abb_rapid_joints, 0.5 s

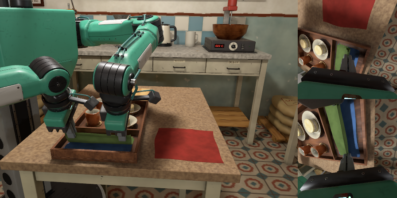R joints 71 57 -77 131 -83 76 -133, 392 -153 56, -18 38 -91, 35 -84 -42, 2. L joints 95 -8 -105 71 105 -102 -80, 527 -95 54, -17 39 -91, 35 -84 -42, 2. Torso joints 535. Base. Camera 855 -581 373, -43 84 -34, 89 46 1
T_ROB_R: MoveAbsJ [70.7,57.2,-76.6,130.7,-82.8,76.2,-132.5], vmax, fine, tool0;
T_ROB_R: g_MoveTo 1.9;
T_ROB_L: MoveAbsJ [94.9,-8.1,-104.6,71.3,104.6,-101.6,-79.7], vmax, fine, tool0;
T_ROB_L: g_MoveTo 1.9;
Set_torso [534.6];
Set_base [0.0,0.0,0.0];

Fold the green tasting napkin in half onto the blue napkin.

T_ROB_R: MoveAbsJ [68.7,58.7,-77.3,129.6,-84.1,75.2,-135.5], vmax, fine, tool0;
T_ROB_R: g_MoveTo 0.5;
T_ROB_L: MoveAbsJ [93.1,-10.1,-105.3,67.8,103.2,-101.0,-80.9], vmax, fine, tool0;
T_ROB_L: g_MoveTo 0.0;
